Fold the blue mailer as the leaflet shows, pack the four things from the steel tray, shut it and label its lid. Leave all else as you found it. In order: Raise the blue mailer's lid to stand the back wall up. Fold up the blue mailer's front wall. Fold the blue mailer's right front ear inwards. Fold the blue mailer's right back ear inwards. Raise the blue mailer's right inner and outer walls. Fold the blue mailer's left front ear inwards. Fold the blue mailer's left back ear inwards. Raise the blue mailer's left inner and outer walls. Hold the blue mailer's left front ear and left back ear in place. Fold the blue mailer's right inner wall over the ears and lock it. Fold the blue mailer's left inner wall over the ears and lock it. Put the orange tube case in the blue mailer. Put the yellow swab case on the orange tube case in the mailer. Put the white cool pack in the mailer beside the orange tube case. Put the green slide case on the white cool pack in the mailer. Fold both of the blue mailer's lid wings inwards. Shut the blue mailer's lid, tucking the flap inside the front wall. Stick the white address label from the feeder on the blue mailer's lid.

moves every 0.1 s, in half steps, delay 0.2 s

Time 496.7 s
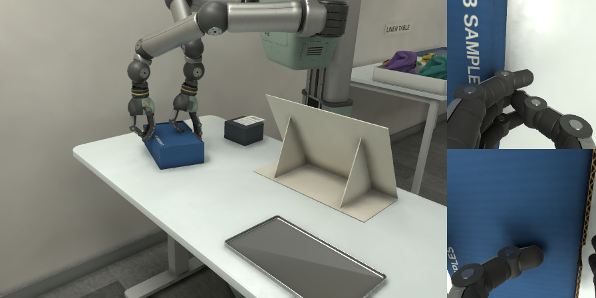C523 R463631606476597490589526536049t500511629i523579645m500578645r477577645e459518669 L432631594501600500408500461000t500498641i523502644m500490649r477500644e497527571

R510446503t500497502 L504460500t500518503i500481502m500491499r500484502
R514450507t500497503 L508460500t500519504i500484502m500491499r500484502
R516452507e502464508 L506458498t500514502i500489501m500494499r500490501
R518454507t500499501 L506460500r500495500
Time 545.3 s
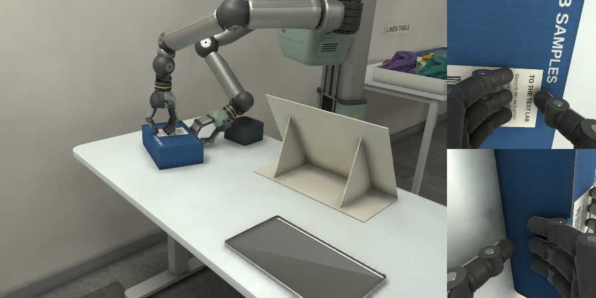C523 R479641618423554467450416479014t500483645i523515647m500515647r477516646e486564683 L449627603494600497408493462020t500521645i523483646m500483646r477484646e512523571

L533506512i500494502m500493502r500493502
L533508512
L533508512r500494502
L533506510i500494502m500494502r500494502
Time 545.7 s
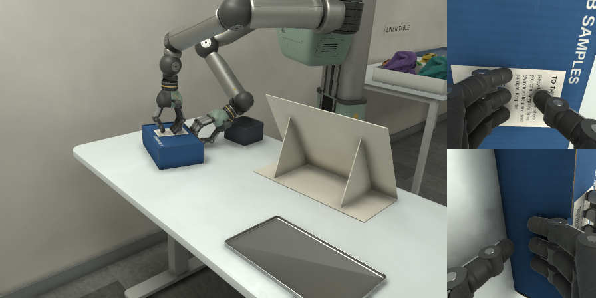C523 R479641618423554467450416479014t500483645i523515647m500515647r477516646e486564683 L454627605494600497408493462022t500521645i523482646m500482646r477481646e513522568

L531506510r500494502
L533508512i500494501m500494501
L533508512m500495501r500494501
L531506510
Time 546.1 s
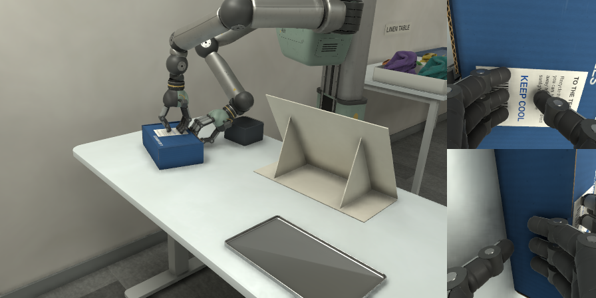C523 R479641618423554467450416479014t500483645i523515647m500515647r477516646e486564683 L459627607494600497408493462024t500521645i523480647m500480647r477480647e513522565

L522506507
Li500497501
Lm500497501r500496501
Lr500497501
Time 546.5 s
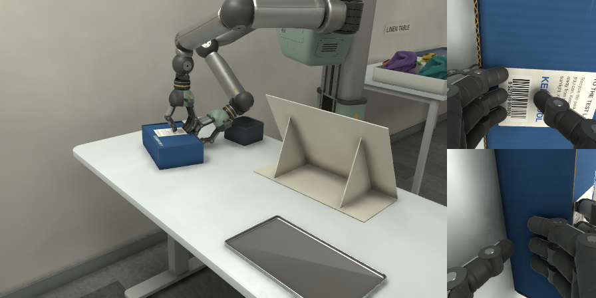C523 R479641618423554467450416479014t500483645i523515647m500515647r477516646e486564683 L464628609494600498408494462025t500521645i523478647m500478647r477478647e514522563

Li500498501
Lm500498501r500498501
L504504502i500499500
L490492499
L474480493500500502500m500499500
L459478492i500501500m500501500r500501500
L453486491i500502500m500502499r500503499
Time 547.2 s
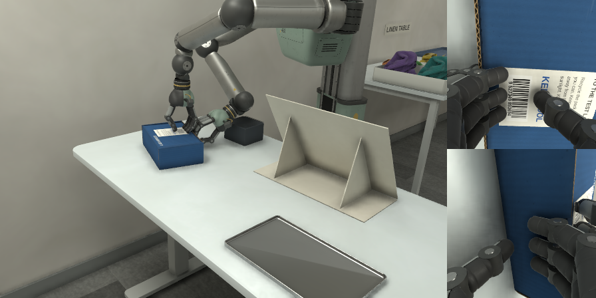C523 R479641618423554467450416479014t500483645i523515647m500515647r477516646e486564683 L464627609495600498408494462026t500521645i523478647m500478647r477478647e514522564

L454494493m500502499
L452498495m500502499
L450502493
L451504491
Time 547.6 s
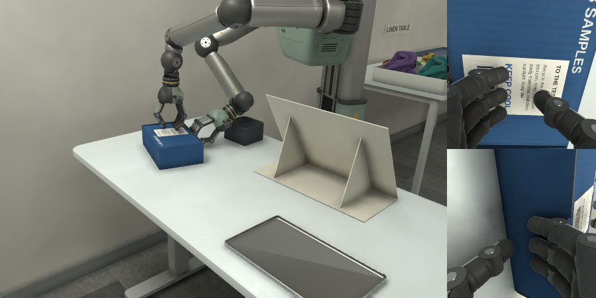C523 R479641618423555467450416479014t500483645i523515647m500515647r477516646e486564683 L453624607494600498408494462025t500521645i523479647m500479647r477479647e512521569

L455512489
L461518490
L478512495
L494504498
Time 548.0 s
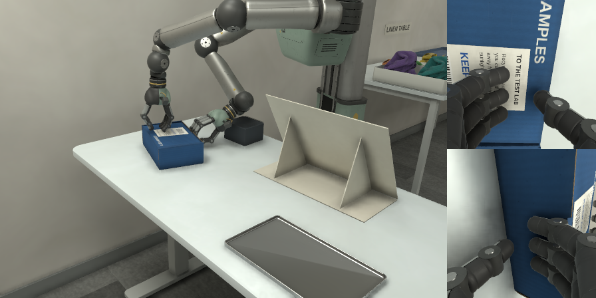C523 R479641618423555467450416479014t500483645i523515647m500515647r477516646e486564682 L442626605494600498408494462024t500521645i523479647m500480646r477479647e511526580

Li500501500
hold
hold
L498506498
